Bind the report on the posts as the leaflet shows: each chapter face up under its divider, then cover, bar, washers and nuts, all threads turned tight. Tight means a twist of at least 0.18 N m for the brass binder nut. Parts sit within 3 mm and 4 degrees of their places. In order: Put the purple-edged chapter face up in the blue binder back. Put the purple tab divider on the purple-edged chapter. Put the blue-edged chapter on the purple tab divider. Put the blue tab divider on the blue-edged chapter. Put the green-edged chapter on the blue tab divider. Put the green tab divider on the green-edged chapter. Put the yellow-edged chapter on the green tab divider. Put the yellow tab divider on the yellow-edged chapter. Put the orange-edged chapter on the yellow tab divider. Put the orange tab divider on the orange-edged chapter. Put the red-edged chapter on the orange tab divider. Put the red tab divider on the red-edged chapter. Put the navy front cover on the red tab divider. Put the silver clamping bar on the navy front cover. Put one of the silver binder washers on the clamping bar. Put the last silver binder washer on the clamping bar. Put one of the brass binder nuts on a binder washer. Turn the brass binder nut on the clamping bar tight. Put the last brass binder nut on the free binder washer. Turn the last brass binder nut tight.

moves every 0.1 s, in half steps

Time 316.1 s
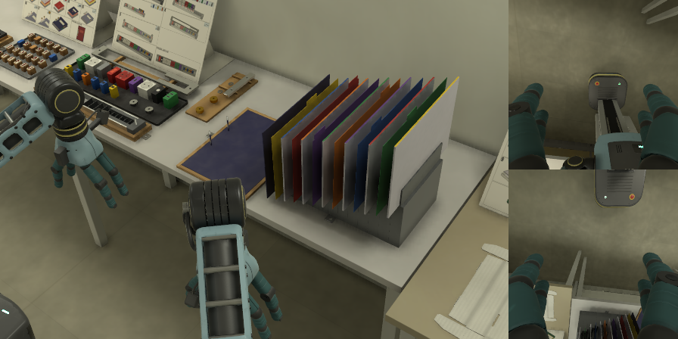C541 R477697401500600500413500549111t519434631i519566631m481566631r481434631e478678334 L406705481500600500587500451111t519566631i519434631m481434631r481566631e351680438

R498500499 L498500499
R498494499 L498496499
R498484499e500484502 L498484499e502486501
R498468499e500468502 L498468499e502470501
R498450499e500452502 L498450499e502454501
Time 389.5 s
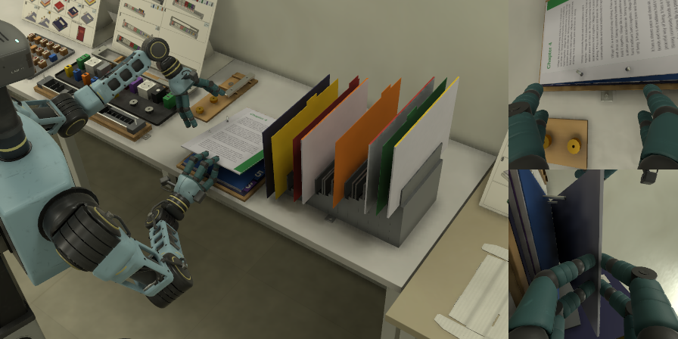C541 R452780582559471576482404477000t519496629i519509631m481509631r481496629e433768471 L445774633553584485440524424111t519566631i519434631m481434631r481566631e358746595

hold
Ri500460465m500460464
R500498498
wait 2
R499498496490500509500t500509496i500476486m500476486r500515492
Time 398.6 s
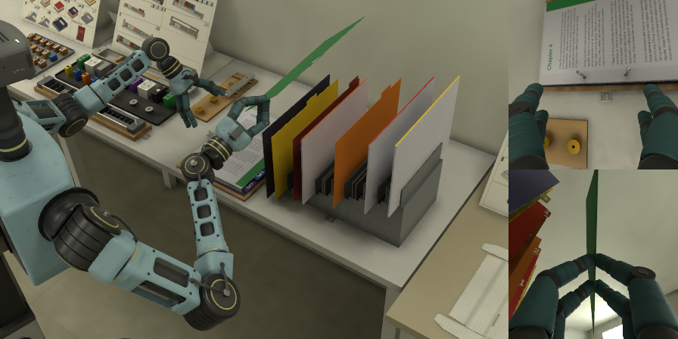C541 R487718558567471568436431534000t519496629i519507630m481506630r481496630e459755447 L445774633553584485440524424111t519566631i519434631m481434631r481566631e358746595

R389558579516488533500e435550589
R391560577516488533500e429544584
R392564575516488533500e426538577
R397576569516488535500e425532565
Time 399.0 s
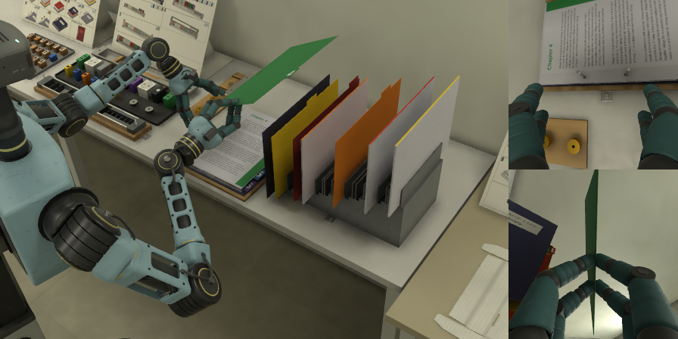C541 R469728571568477570448417523000t519496629i519507630m481506630r481496629e448763461 L445774633553584485440524424111t519566631i519434631m481434631r481566631e358746595

R407590559517486539500e429528548
R424606545518484541500e436526525
R441620528521484544500e446524505
R458630512521484544500t500521486m500464471r500533473e458522489
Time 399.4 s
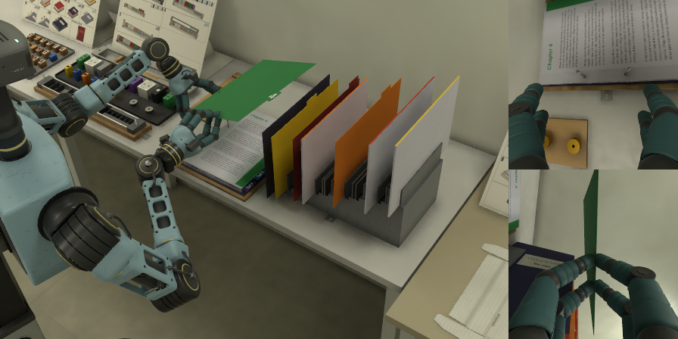C541 R456744580566485573467406510000t519496629i519507630m481506630r481496629e437768467 L445774633553584485440524424111t519566631i519434631m481434631r481566631e358746595

R470632503520486542500e467518483
R479622499517488537500e477514483
R487606497513490530500
R491590496510490524500
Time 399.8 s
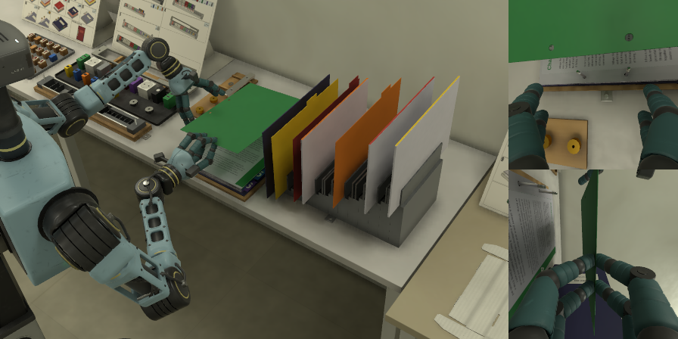C541 R452765581564491576488401498000t519496629i519507630m481506630r481496629e432770464 L445774633553584485440524424111t519566631i519434631m481434631r481566631e358746595

R497570497508494517500
R499544496505496511500
hold
hold
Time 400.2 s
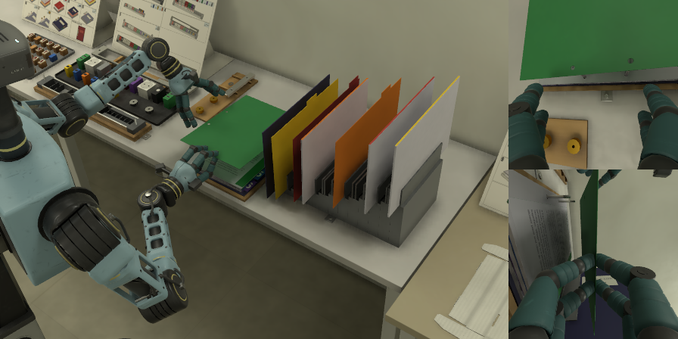C541 R451774581562493578496400495000t519496629i519507630m481506630r481496629e431771463 L445774633553584485440524424111t519566631i519434631m481434631r481566631e358746595

hold
hold
R498514499504502493500
R496528499508502490500
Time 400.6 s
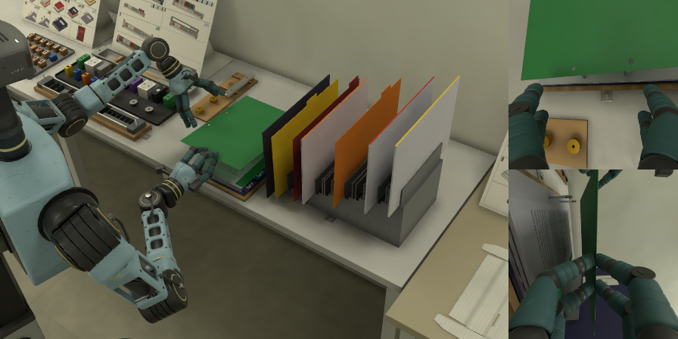C541 R451775581562492578495400494000t519496629i519507630m481506630r481496629e431771463 L445774633553584485440524424111t519566631i519434631m481434631r481566631e358746595

R496532499508502490500
R498524499
R498514499
R500510498
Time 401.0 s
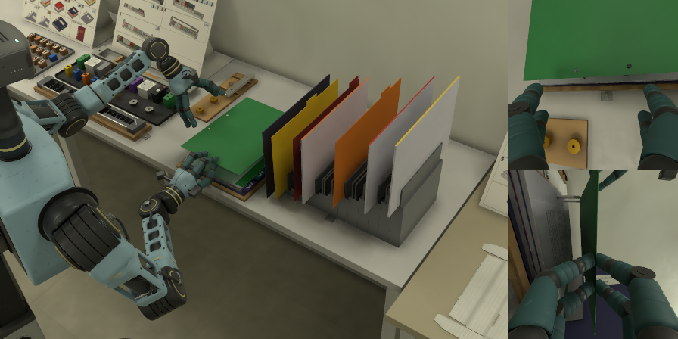C541 R451779581563488577492401491000t519496629i519507630m481506630r481496629e430771465 L445774633553584485440524424111t519566631i519434631m481434631r481566631e358746595

R500512498
R500514498
R500514498498500500500t500521487m500463470
R499514496496500501500
